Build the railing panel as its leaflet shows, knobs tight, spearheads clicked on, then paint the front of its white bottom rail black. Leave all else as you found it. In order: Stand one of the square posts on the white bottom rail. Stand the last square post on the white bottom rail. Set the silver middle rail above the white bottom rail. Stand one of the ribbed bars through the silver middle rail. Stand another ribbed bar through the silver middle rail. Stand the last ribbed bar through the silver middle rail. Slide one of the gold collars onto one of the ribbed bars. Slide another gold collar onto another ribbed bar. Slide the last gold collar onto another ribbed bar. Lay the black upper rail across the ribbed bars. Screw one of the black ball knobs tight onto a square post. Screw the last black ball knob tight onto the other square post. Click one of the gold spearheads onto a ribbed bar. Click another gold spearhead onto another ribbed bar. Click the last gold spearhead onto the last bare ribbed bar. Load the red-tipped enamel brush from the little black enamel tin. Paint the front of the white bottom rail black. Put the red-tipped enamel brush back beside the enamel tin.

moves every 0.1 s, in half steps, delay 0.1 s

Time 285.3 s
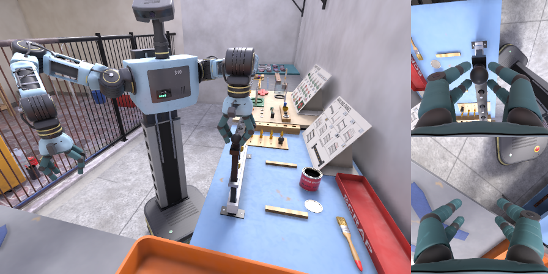C529 R383599384500600501593499536059t519462631i519537631m481537631r481463631e343516443 L522574385500600501406500534028t518522631i519478631m481478631r481522631e538532459

Lt500495500i500504500m500505500r500496500
hold
Lt500495500i500504500m500505500r500496500
Lt500495500i500504500m500505500r500496500
Lt500496500i500504500m500505500r500496500
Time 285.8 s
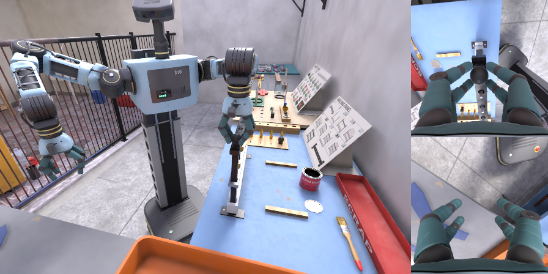C529 R383599384500600501593499536059t519462631i519537631m481537631r481463631e343516443 L522574385500600501406500534020t518517631i519481631m481482631r481519631e538532459

Lt500497500i500504500r500496500
Lt500494498i500508498m500509497r500492498
L500500504t500483492i500524488m500525487r500476488
L500500504500504500500t500476486i500534478m500536476r500466478
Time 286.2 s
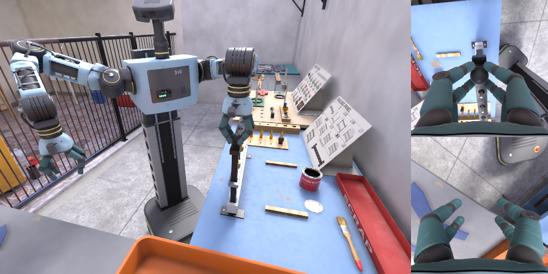C529 R383599384500600501593499536059t519462631i519537631m481537631r481463631e343516443 L522574385500600501406500534012t519514631i519485631m481485631r481515631e538532459

L500500504498528499500t500482490i500526484m500529482r500473484
L500498504500552500500t499488494i500520488m500524486r500477487
L500502504500552500500t499492497i500517491m500520489r500479489
L501502503t498493497i500516492m500514493r500483491
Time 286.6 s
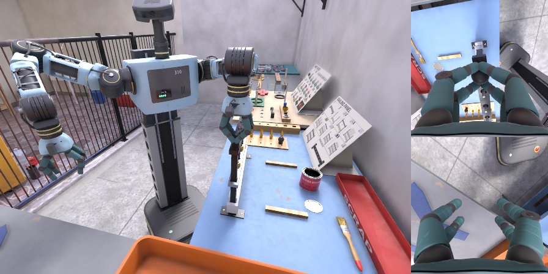C529 R383599384500600501593499536059t519462631i519537631m481537631r481463631e343516443 L522573385500600500410500544000t520504626i519493627m481496627r481509628e538532459

Lt498495498i500515493m500511494r500484493
Lt498498500i500512495m500507497r500487495
Lt498501501i500508497m500503499r500491497
Lt498503502i500505499m500500501r500494499
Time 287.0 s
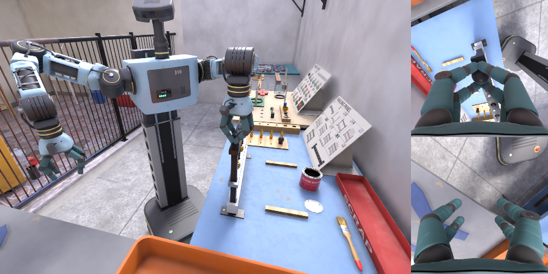C529 R383599384500600501593499536059t519462631i519537631m481537631r481463631e343516443 L522573385500600500418500557000t521503627i519491628m481497627r481510628e538532459

L501502503499506502500t498505502i500502500m500497502r500497500
L501504503499530502500t498506502i500501500m500495502r500498500
L501504503500554500500t498506502i500500501m500494502r500499500
L500504504500552500500r500499500
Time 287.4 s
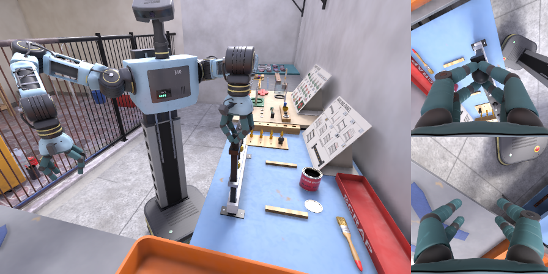C529 R383599384500600501593499536059t519462631i519537631m481537631r481463631e343516443 L522573385500600500422500562000t521505628i519490629m481496628r481512630e538532459

L500504504500536500500t498505503i500500501
Lm500494503r500499500
Li500501500
Li500501500r500499500
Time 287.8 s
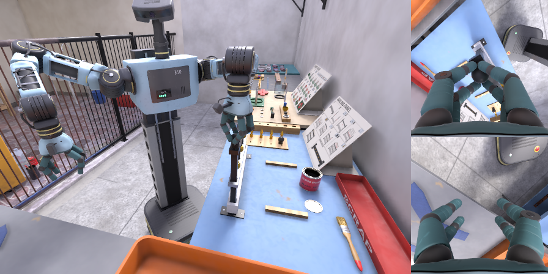C529 R383599384500600501593499536059t519462631i519537631m481537631r481463631e343516443 L522573385500600500435500576001t521505628i519488631m481496628r481513630e538532459

hold
L501506503500506500500
L503506504500530500500r500499500
L501506503500554500500i500500499m500493503
L500506504500552500500r500499500
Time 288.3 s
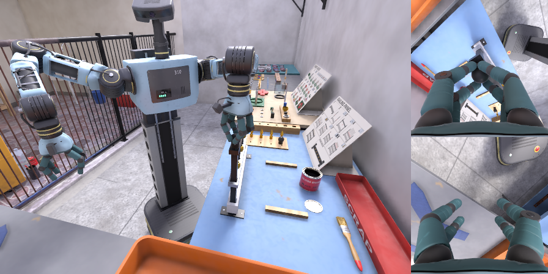C529 R383599384500600501593499536059t519462631i519537631m481537631r481463631e343516443 L522573385500600500438500578001t521504628i519487631m481496628r481513631e538532459

L500506504500536500500t498506503
hold
Li500501500
hold
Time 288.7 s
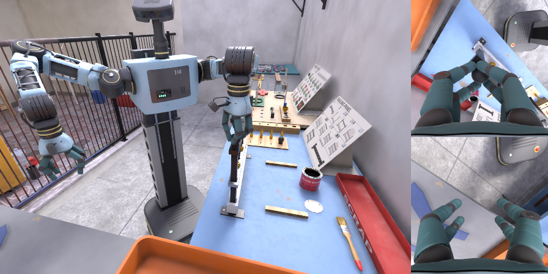C529 R383600384500600501593499536059t519462631i519537631m481537631r481463631e343516443 L521573385500600500456500590000t521502628i519487630m481496628r481514631e538533459

hold
Lt498508503
Lt498511503i500498500m500490503r500501499
Lt498517504i500494501m500484504r500505500
L502504505t498520504i500491501m500481504r500508500
L502504505t498519503i500492500m500482503r500508500
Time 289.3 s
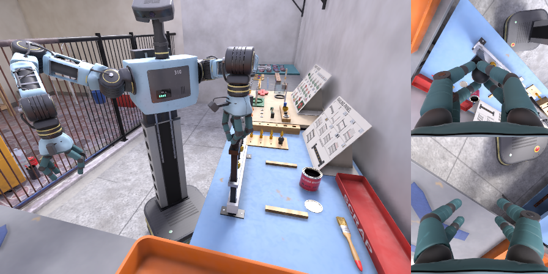C529 R383600384500600501593499536059t519462631i519537631m481537631r481463631e343516443 L521573385500600500457500590005t521506628i519485631m481494628r481516631e538533459

Lt499511501m500487501r500505500
Lt499503500m500495500r500502500
Lm500499500
L501496503
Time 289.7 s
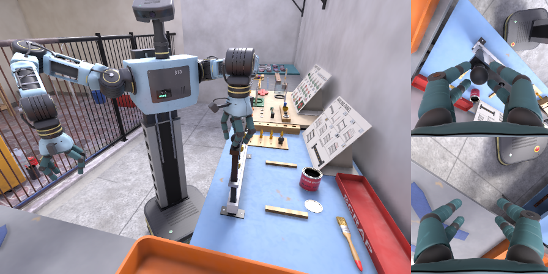C529 R383599384500600501593499536059t519462631i519537631m481537631r481463631e343516443 L522574385500600500458500591031t519525631i519477631m481475631r481523631e538533459

L501480503t500499500
L502462505m500501500
L502440510
L507430519500496500500
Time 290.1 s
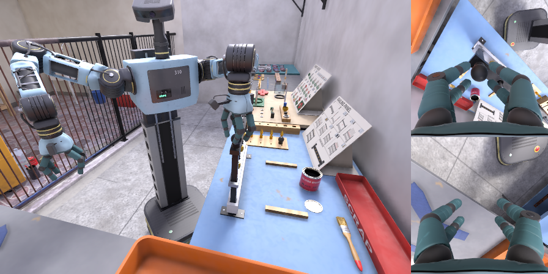C529 R383599384500600501593499536059t519462631i519537631m481537631r481463631e343516443 L522571385500600500458500591030t518523631i519477631m481476631r481523631e538532459

L517440539500482500500
L532458564500466500500t500499500
L549478597500446500500e594482576
L564490626500432500500e614486605
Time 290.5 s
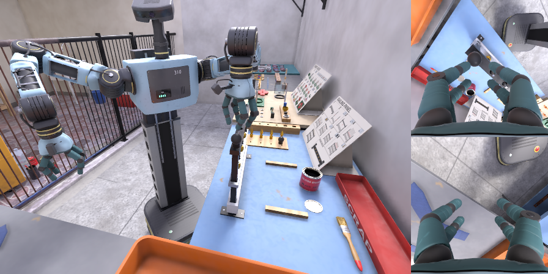C529 R383600384500600501593499536059t519462631i519537631m481537631r481463631e343516443 L524562391500600500449500586029t518523631i519477631m481477631r481523631e541528462

L574498651502420501500e618492629
L579502669502412501500i500501500m500501500r500499500
L582502677504408502500
L584504677504404502500
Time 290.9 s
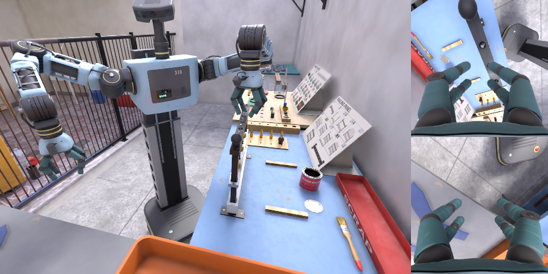C529 R383599384500600501593499536059t519462631i519537631m481537631r481463631e343517443 L536561413501600498418501558029t518522631i519477631m481477631r481523631e559526480

L585504678503404504500
L585504678504404502500
L585502678504404502500
L583502679504404502500
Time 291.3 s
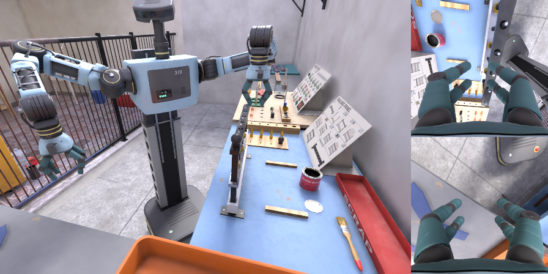C529 R383599384500600501593499536059t519462631i519537631m481537631r481463631e343517443 L547562436500600498401500517028t518522631i519478631m481478631r481522631e571530506

L583502679504404502500
L580502671504408502500t500498500i500501500m500501500r500499500
L567502643504424502500t500499500
L550502608504442500500
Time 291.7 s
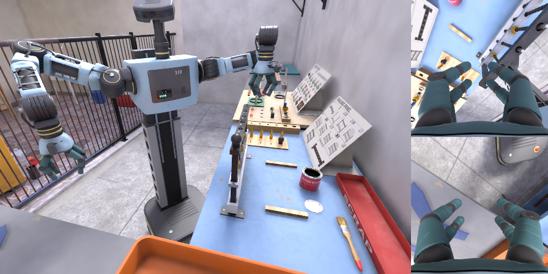C529 R383599384500600501593499536059t519462631i519537631m481537631r481463631e343517443 L562562466500600498408499461027t518521631i519478631m481478631r481522631e571536534

L537502580503456499500
L529502565503464499500
L528502562503468499500e475514548
Re501498498 L531502566503466499500e469502556
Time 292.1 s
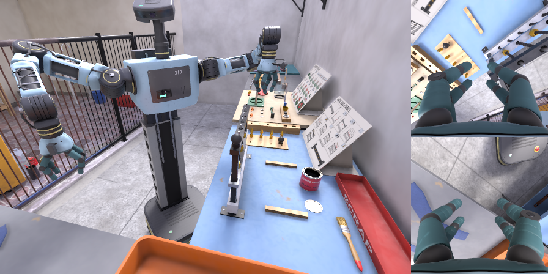C529 R383599384500600501593499536059t519462631i519537631m481537631r481463631e343517443 L568562479500600499420499440026t518521631i519479631m481479631r481521631e567541547

L545506590502450501500
L562516616502430501500
L574536624501414498500e413472603
L578560615501406498500e412460591
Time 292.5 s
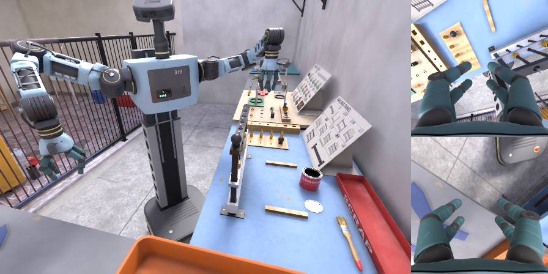C529 R383599384500600501593499536059t519462631i519537631m481537631r481463631e343516442 L576564493499600499440499420026t518521631i519479631m481479631r481521631e560541558

L578590591504404497500e430458564
L578614564504404497500
L575640538501406498500
L575654520501408498500
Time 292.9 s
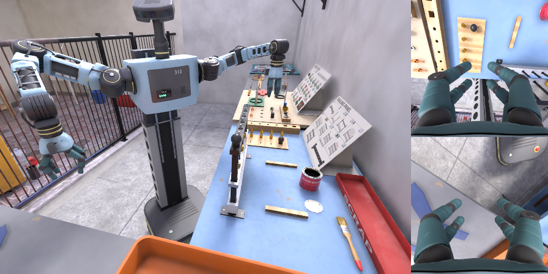C529 R383599384500600501593499536059t519462631i519537631m481537631r481463631e343517443 L588578506499600500487500401026t518521631i519479631m481479631r481521631e549536569

L573662510499410497500
L568666506499412497500
L567666503500414496500
L563664503500416496500
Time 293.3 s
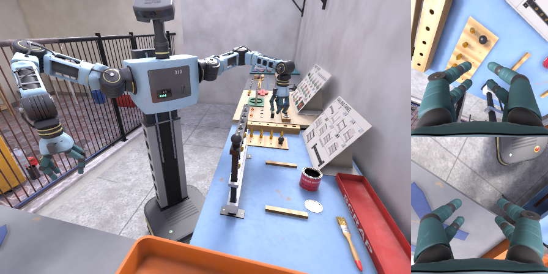C529 R383599384500600501593500536059t519462631i519537631m481537631r481463631e343517442 L598599508498600500529501404026t518521631i519479631m481479631r481521631e551535567

L555652502500428496500
L541634502499444497500
L524608500499464497500
L511580501
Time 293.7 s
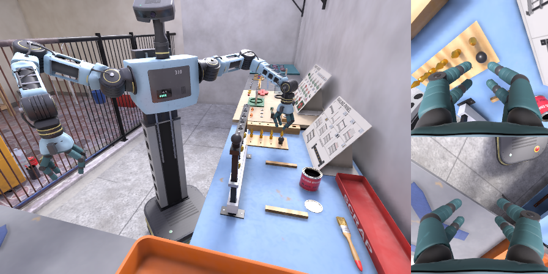C529 R383599384500600501593500536059t519462631i519537631m481537631r481463631e343517442 L608625508499600500566501425026t518521631i519479631m481479631r481521631e559539560

L502548501
L500524500
hold
hold
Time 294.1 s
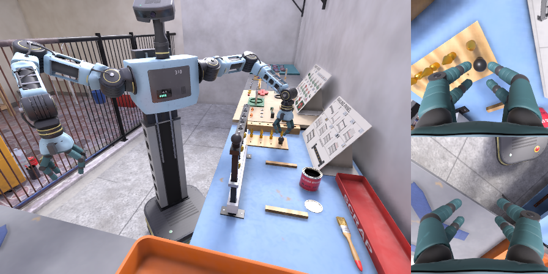C529 R383599384500600501593500536059t519462631i519537631m481537631r481463631e343517442 L609633508500600500570500429026t518521631i519479631m481479631r481521631e561542556

hold
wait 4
L496500498
L495500497
hold
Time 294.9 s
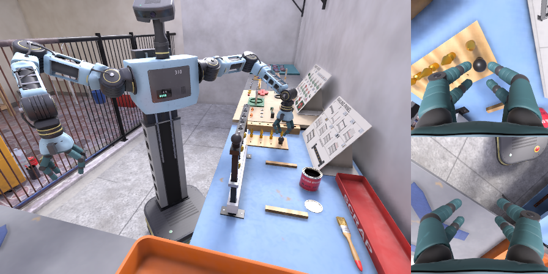C529 R383599384500600501593500536059t519462631i519537631m481537631r481463631e343517442 L609633508500600500570500429026t518521631i519479631m481479631r481521631e561542556

hold
hold
hold
L500510500
L500524500
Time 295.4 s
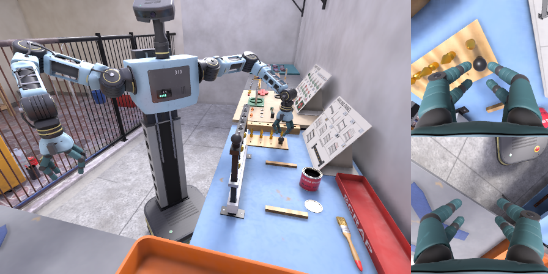C529 R383599384500600501593500536059t519462631i519537631m481537631r481463631e343517442 L608634508500600500570500429026t518521631i519479631m481479631r481521631e561542556

L501542503
L501552503
L501554503
L499552502
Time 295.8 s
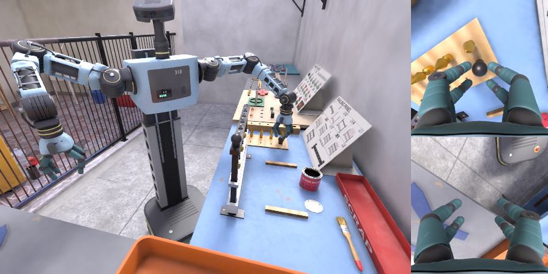C529 R383599384500600501593500536059t519462631i519537631m481537631r481463631e343517442 L608640508500600500570500429026t518521631i519479631m481479631r481521631e563544554

L499546502
L499538502
L499524502
hold
